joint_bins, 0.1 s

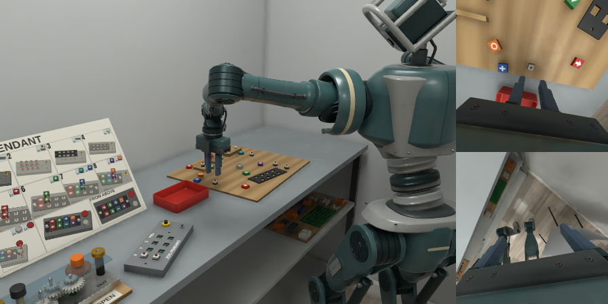R joints 74 52 -55 125 95 -114 71, 358 -212 205, 0 0 -100, 0 -100 0, 110. L joints 41 108 -64 111 -85 66 -39, 278 525 66, -1 0 -100, -70 -71 0, 29. Torso joints 380. Base. Camera -919 695 549, 93 -17 -33, -18 -98 0

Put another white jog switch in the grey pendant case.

128 128 128 128 128 128 128 255 127 125 127 126 127 125 128 67 128 128 128 128
